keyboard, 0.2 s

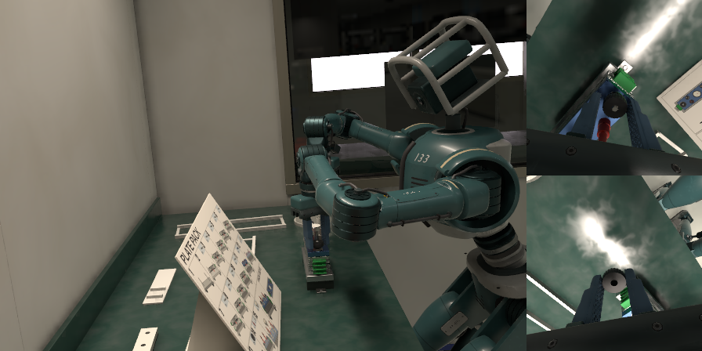R 132 432 1595, 0 100 0, 88 0 -47, 29. L 96 467 1328, 0 100 0, -89 0 -46, 35. Base. Camera 1365, -2 21 98, 100 8 0

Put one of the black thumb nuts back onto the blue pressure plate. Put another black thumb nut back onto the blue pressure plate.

R> x29 L> z8
